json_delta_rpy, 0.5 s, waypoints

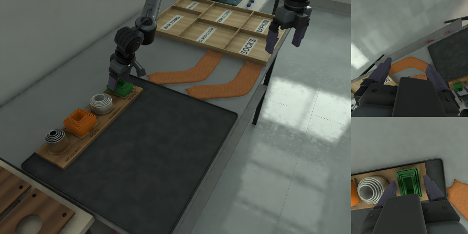R 100 -526 66, -27 -21 -94, -62 79 0, 73. L 390 -38 271, 0 0 -100, 0 -100 0, 94. Base. Camera 992 -665 744, -65 28 -71, 39 92 0

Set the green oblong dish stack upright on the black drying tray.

{"right": {"position": {"x": 19.5, "y": 13.3, "z": 85.4}}, "left": {"position": {"x": -0.2, "y": -0.3, "z": 0.0}}}
